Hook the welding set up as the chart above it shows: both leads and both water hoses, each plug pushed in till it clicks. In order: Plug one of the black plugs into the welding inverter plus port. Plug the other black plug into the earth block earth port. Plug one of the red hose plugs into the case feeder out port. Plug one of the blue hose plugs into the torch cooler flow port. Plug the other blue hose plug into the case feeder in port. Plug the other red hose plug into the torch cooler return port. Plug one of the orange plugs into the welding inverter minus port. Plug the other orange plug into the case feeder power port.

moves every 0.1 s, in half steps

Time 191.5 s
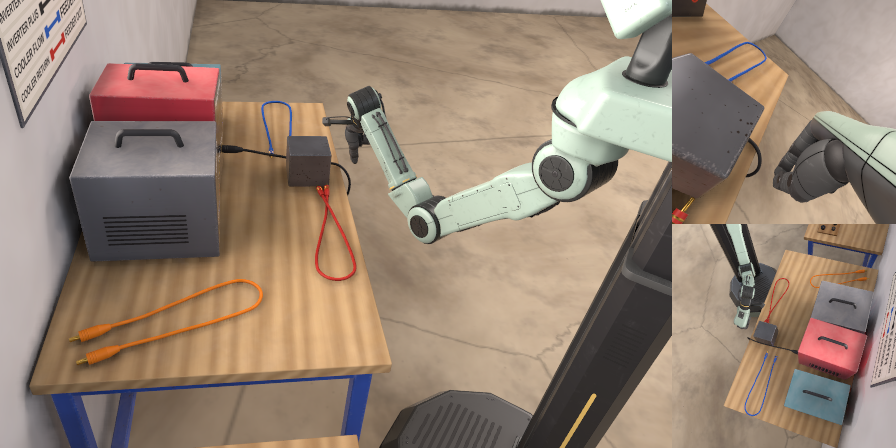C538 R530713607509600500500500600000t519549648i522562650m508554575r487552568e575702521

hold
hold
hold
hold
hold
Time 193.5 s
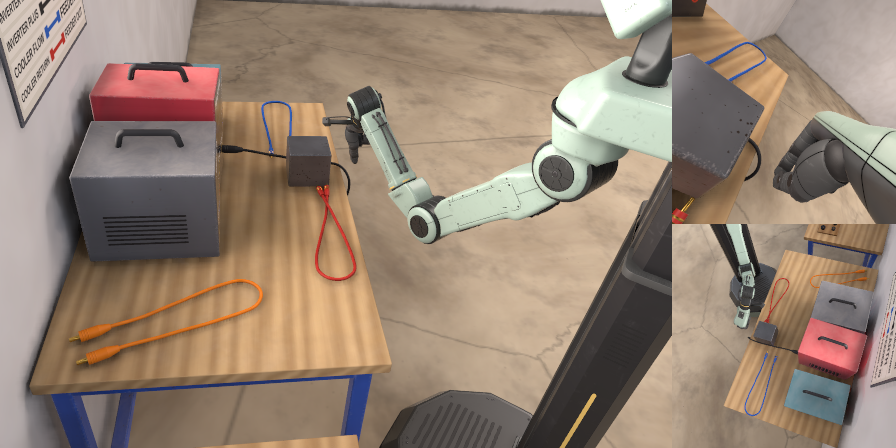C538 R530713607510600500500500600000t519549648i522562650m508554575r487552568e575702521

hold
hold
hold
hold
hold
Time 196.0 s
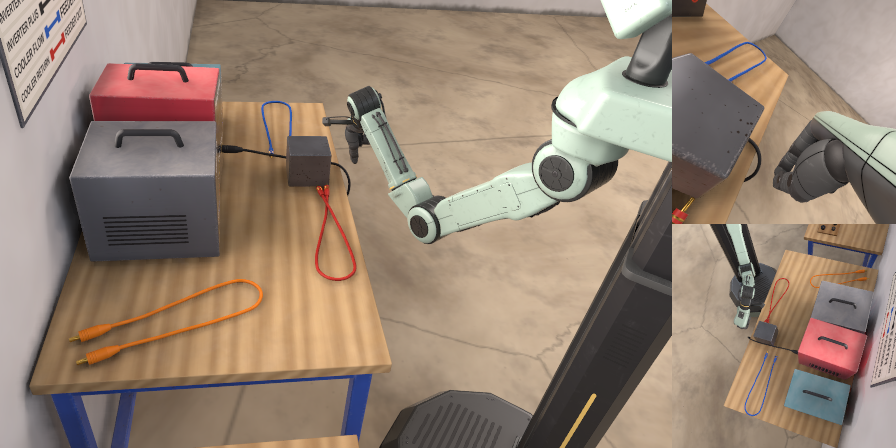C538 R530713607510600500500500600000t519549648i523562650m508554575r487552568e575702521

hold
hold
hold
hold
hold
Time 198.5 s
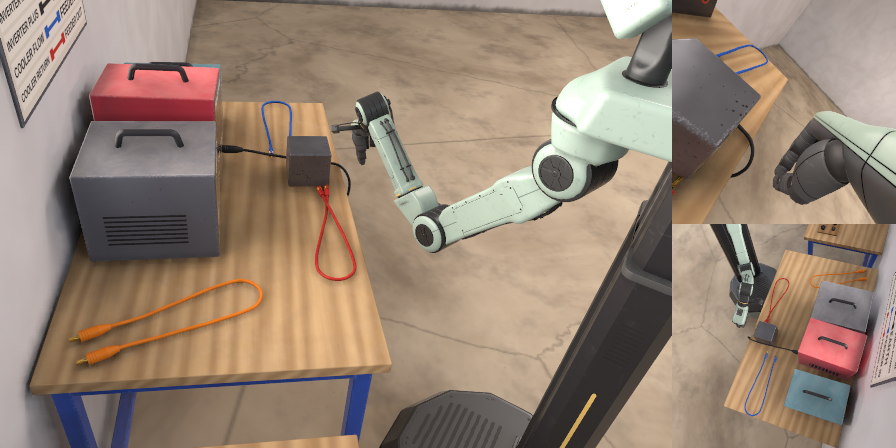C538 R537713606514599507491494599000t519548648i522564650m508554583r487550573e578706518

R552502487515480490500t500495501i499506500m500499509r500498508
R552502487514480488500
R552502487514480488500t500494500i499506500
R549502487514480488500t500498500i499502500
R551502488514480488500t500496500i499504500
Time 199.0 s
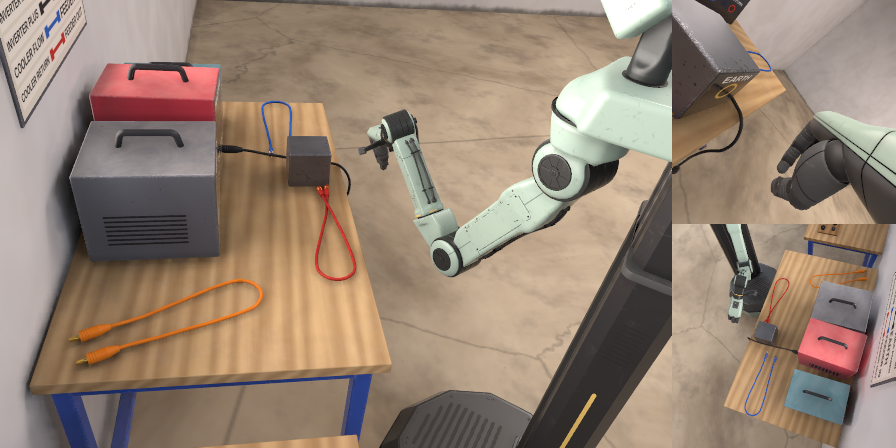C538 R552713603522594524470483594000t519542648i521571650m508553590r487548580e590716508

R551504488514480488500i500502500
R546504489512480490500t500494500i499505500
R542502490512484490500t501498500i500501500
R532502491509488492500t500496500i499504500
R523502493506492495500t500494500i499506500
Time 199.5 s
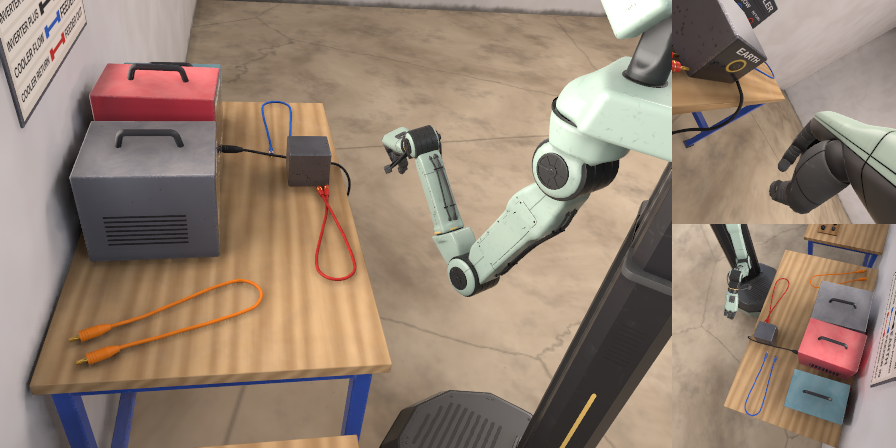C538 R562714601525589538455476586007t519538649i521574650m508553590r487548580e600722498

R513500497503496497500t500491500i499510500
Rt500489500i499511500
Rt500489500i499511500
Rt500489500i499511500
Rt500489500i499511500
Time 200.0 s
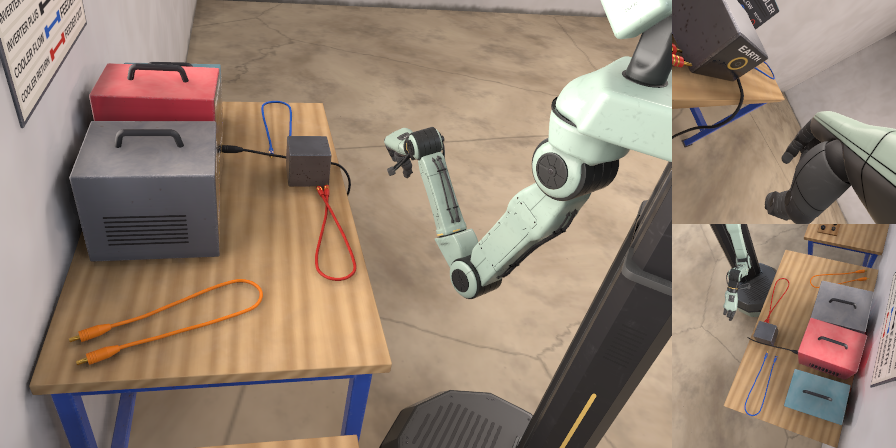C538 R564714601525588539453476585032t519521649i519592650m508553590r487548580e601723497

Rt500488500i500511500
Rt500488500i500511500
Rt500491500i501509500
Rt500492501i502509501m499500506
Rt500489501i505511501m498503527
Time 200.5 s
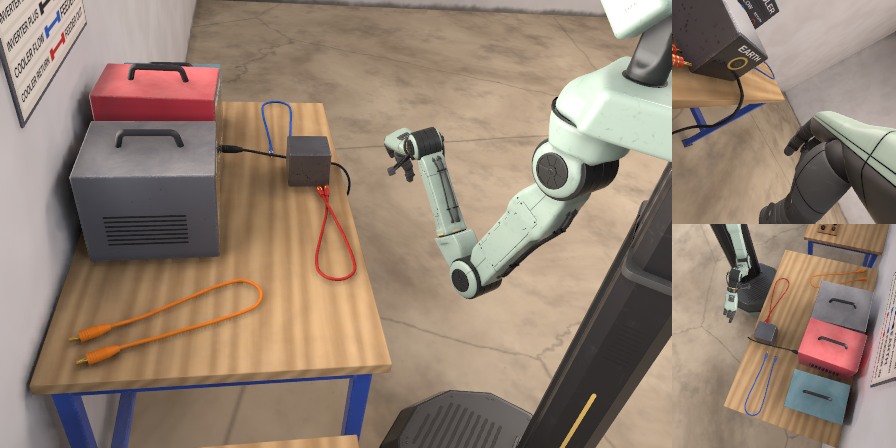C538 R564714601525588539453476585057t519504649i521609651m508552594r487548580e601723497

Rt500485499i507512500m498530550
Rt501485498i507511499m500559551
Ri507510498m502567530
Rm502538508
Rm501520499
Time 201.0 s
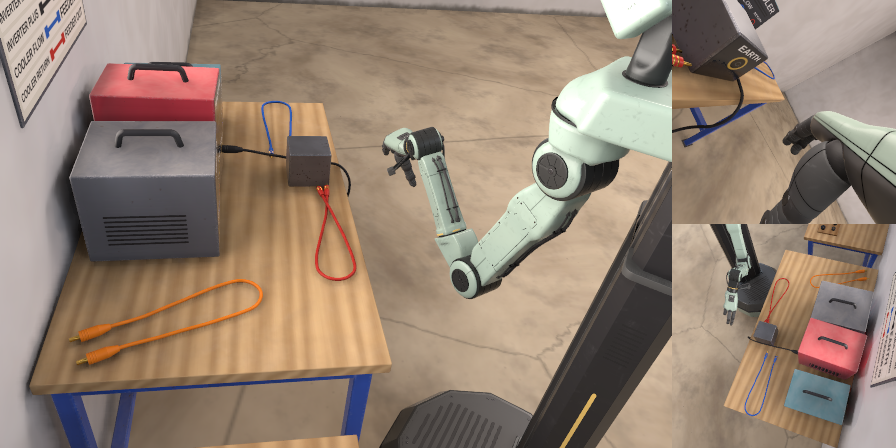C538 R564714601525588539453476585115t520487648i531625649m508619650r487548580e601723497

Rt500499500
hold
hold
hold
R500506500
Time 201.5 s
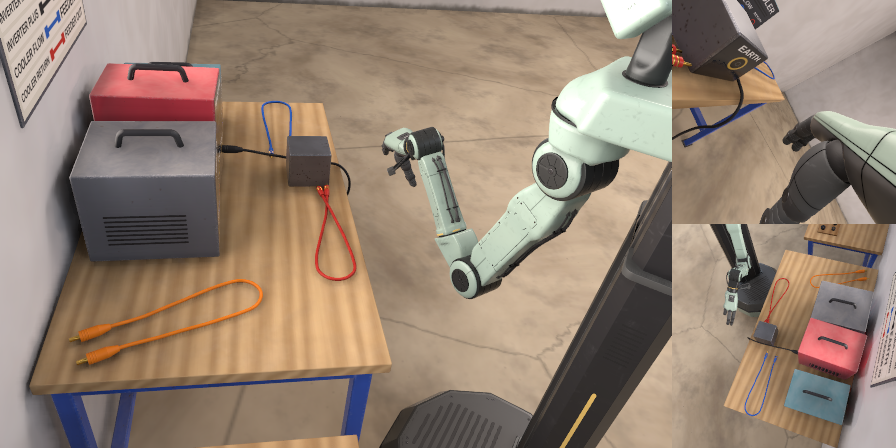C538 R564714601525588539453476585115t520487647i531625649m508626650r487548580e601723497

R500512500e500512500
R500520500e498522501
R500526500e498528501
R500530500e498532501
R500536500e498538501
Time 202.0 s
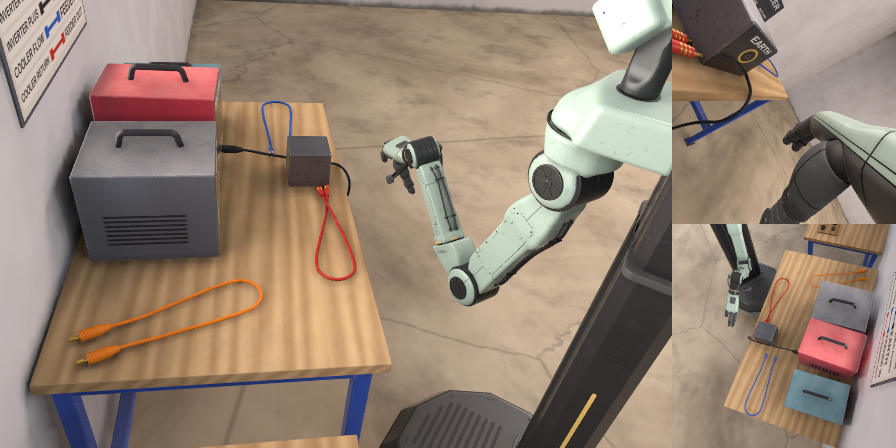C538 R564720601525588539453476585115t520487647i531625649m508626650r487548580e601729497

R500542500e500542500
R500548500e502542496
R500550500e503542495
R500546500e502542496
R500542500e500540500
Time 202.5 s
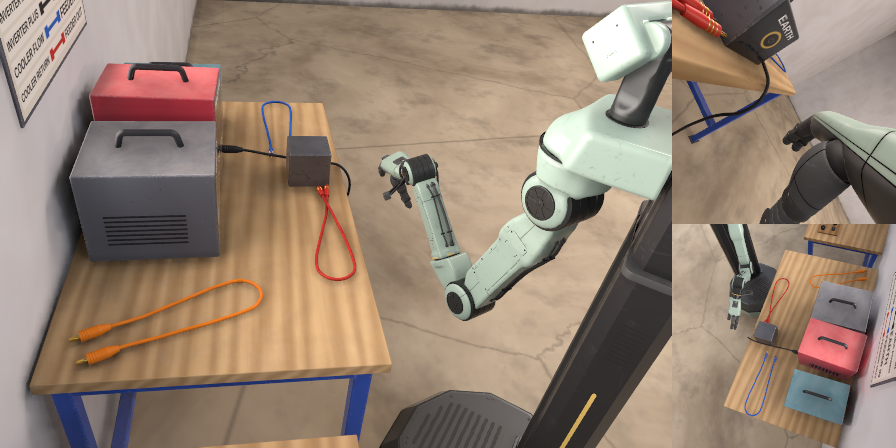C538 R564734601525588539453475585115t520487647i531625649m508626650r487548580e602741496

R500540500e500540500
R500540500e500540500
R499540498e500540500
R499538498e498540501
R500538500e500540500
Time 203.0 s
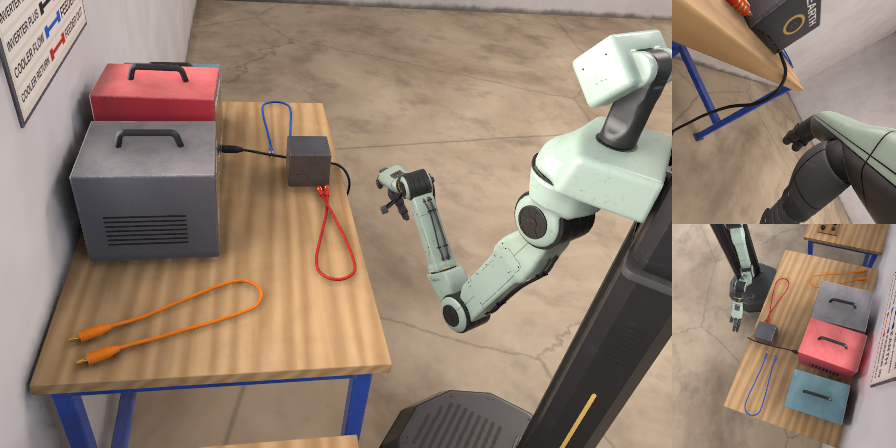C538 R564745601525588539453476585115t520487647i531625649m508626650r487548580e602752496

R500538500e500538500
R500538500e500538500
R500540500e502540499
R500540500e500540500
R502538499e500540500
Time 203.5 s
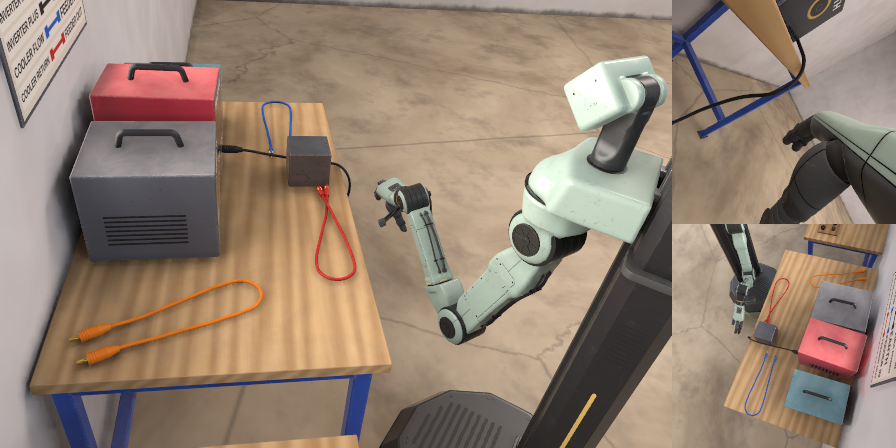C538 R564756601525588539453476585115t520487647i531625649m508626650r487548580e602763496

R500536500e498540501
R500542500e500540500
R500542500e500540500
R500538500e500540500
R500536500e498540501
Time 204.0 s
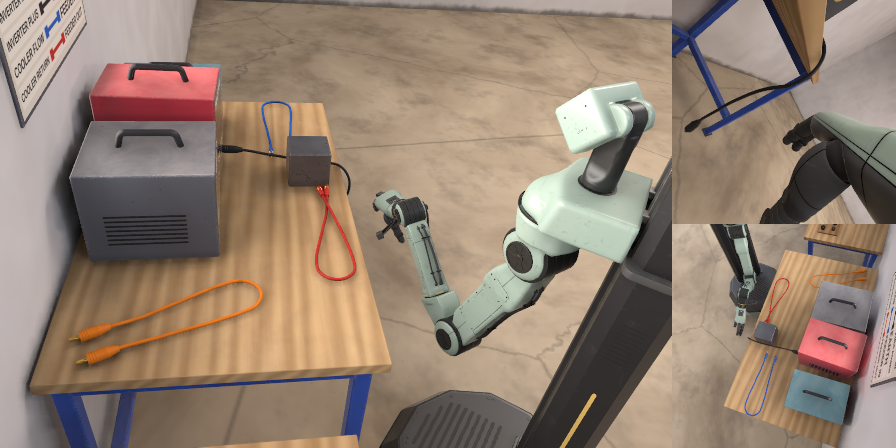C538 R564766601525588539453476585115t520487647i531625649m508626650r487548580e602774496

R500540500e500540500
R500540500e500540500
R500542500e502540499
R500540500e500540500
R500540500e500540500
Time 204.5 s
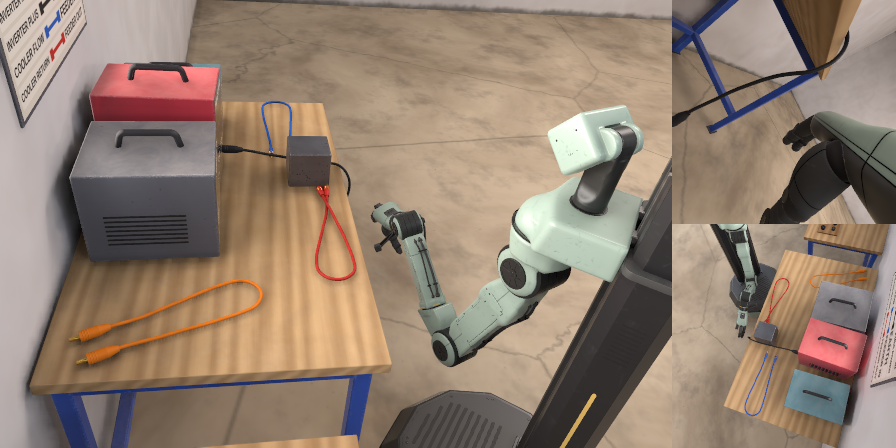C538 R564779601525588539453476585115t520487647i531625649m508626650r487548580e602786496

R500536500e498540501
R500540500e500540500
R500542500e502540499
R500540500e500540500
R500540500e500540500
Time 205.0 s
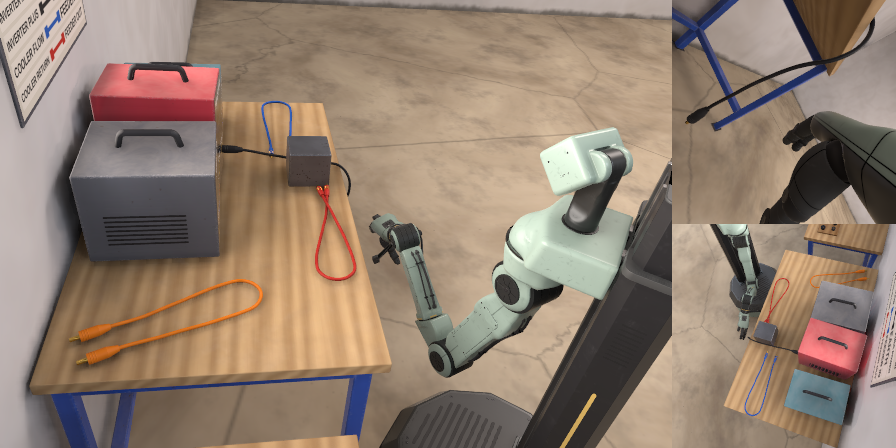C538 R564790601525588539453476585115t520487647i531625649m508626650r487548580e602797496

R500538500e498540501
R500538500e500540500
R500538500e500540500
R500540500e500540500
R500540500e500540500
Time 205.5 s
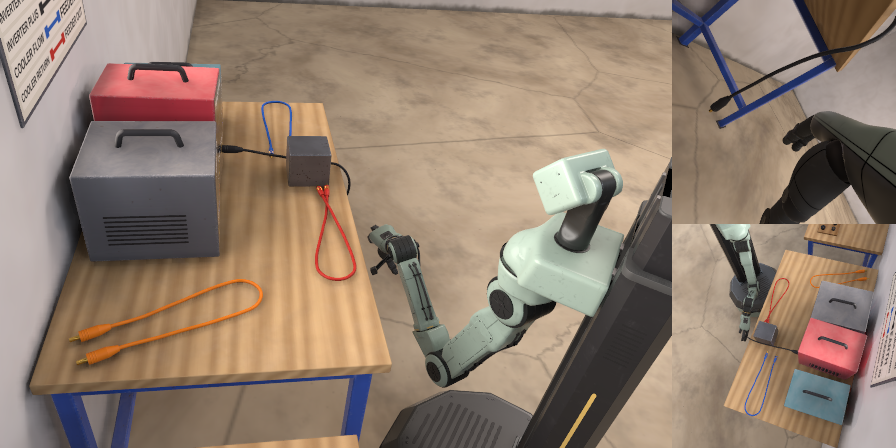C538 R564801601525588539453476585115t520487647i531625649m508626650r487548580e602808496

R500536500e498540501
R502530499e497538505
R500524500e497532505
R500518500e498522504
R500510500
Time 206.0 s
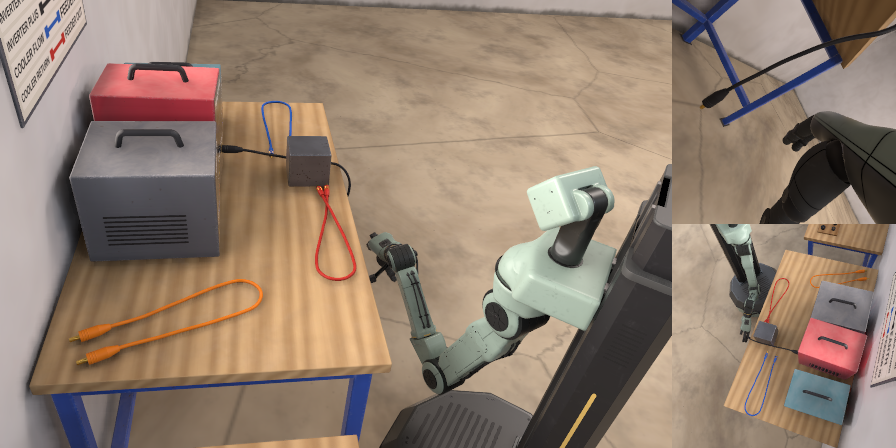C538 R564808601525588539453476585115t520487647i531625649m508626650r487548580e601817497

R500504500
hold
hold
hold
hold
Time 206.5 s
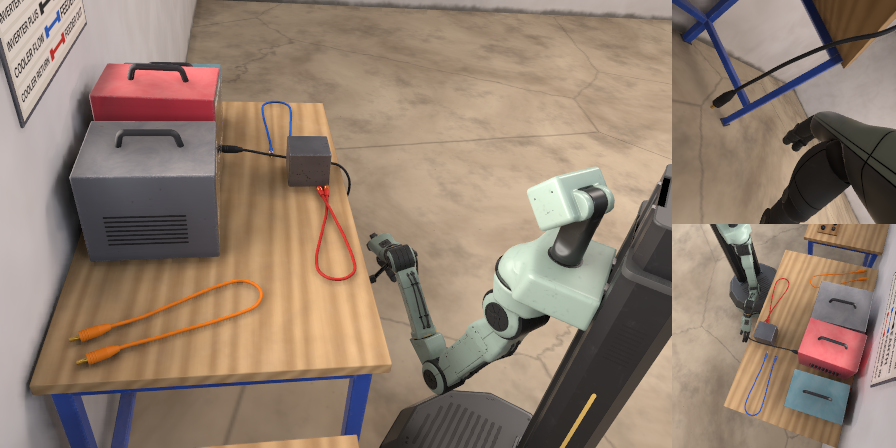C538 R564808601525588539453476585115t520487647i531625649m508626650r487548580e601818497

hold
hold
hold
hold
R496502498503494497500t500501500i500499500m500499500
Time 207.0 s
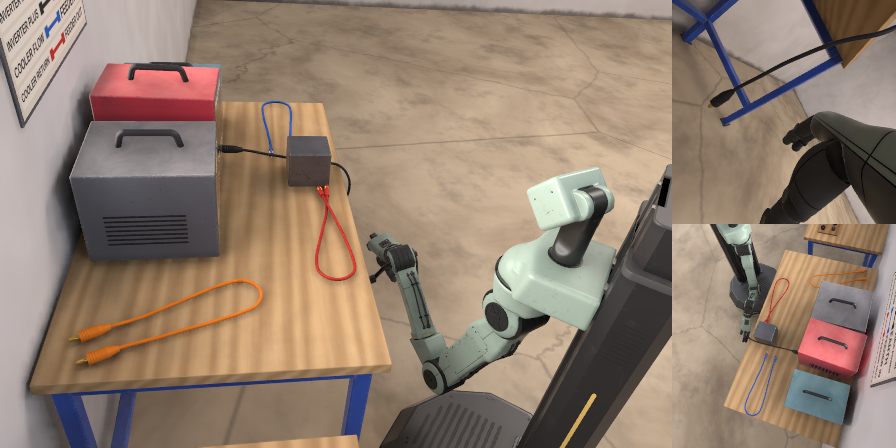C538 R564808601525588539453476585115t520487647i531625649m508626650r487548580e601818497

R492502497508490493500
R486504493511484491500
R483508493514480488500t500502501i500499501m500498500
R481508493516478488500
R481508493515478490500t500502501i500498501m500498500
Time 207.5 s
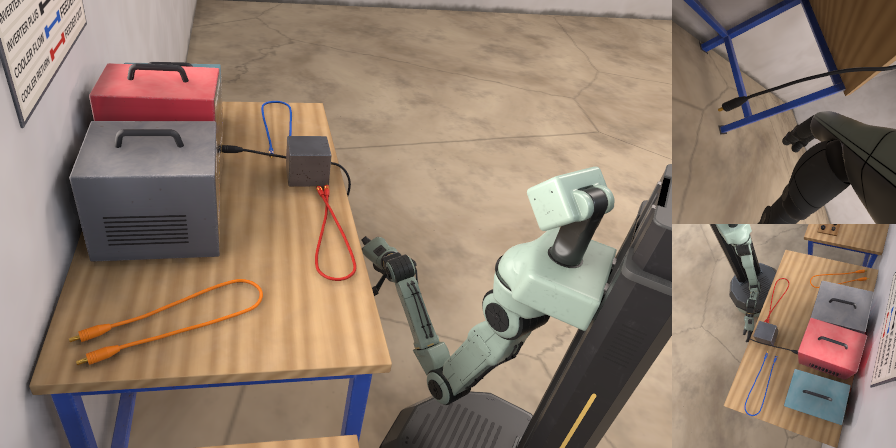C538 R559809600525580555436471572115t520489648i531624650m508624650r487548580e604820490

R482506494514478488500
R482506494515478487500m500498500
R482506494516478488500t500503501i500498501m500497501
R483508493515478490500t499502500i500499500m500498500
R483508493514478488500t499503501i500501500m500499500
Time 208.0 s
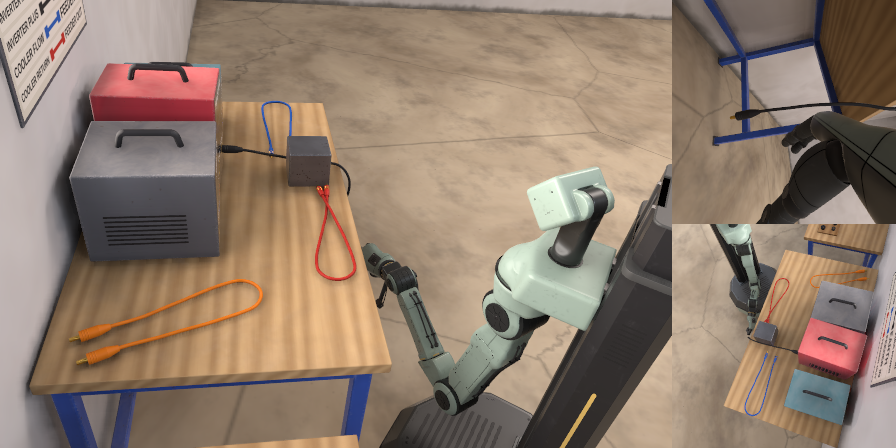C538 R554811599521568570420471552110t520492649i531621650m508620650r487548580e608821484

R483506493515478487500t500507501i500499500m500497500r500500498
R485506495516478488500t500501500i500498500m500499500r500501500
R485508495515478490500t500502500m500497500r500500499
R485508495515478490500t500496499i500501499m501500500r500500501
R485508495514478488500t500499500i500498500m500499500
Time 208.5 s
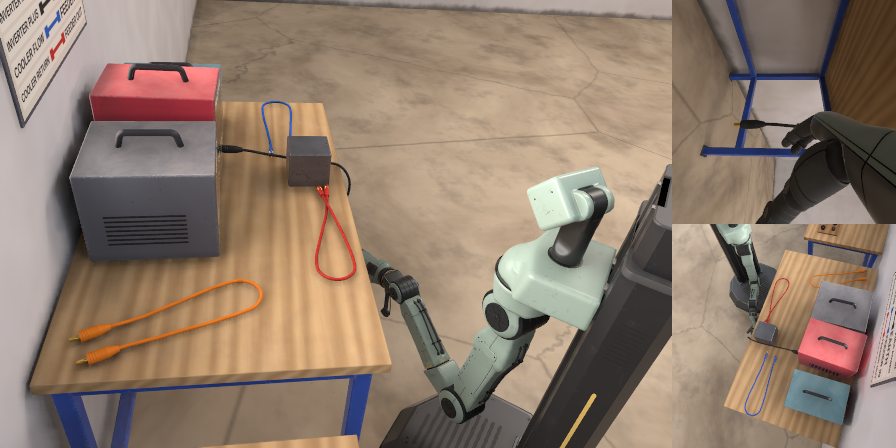C538 R549812598512555583408475530106t520494649i531620650m508618650r487549579e612822478

R483506496515478487500i500498500
R482506497516478488500i500497500m500499500
R482508497514478488500t500501500i500501500
R485508497514478488500t500504501i500499500m500497500r500500499
R485506497515478490500t500499499m500499500r500500501
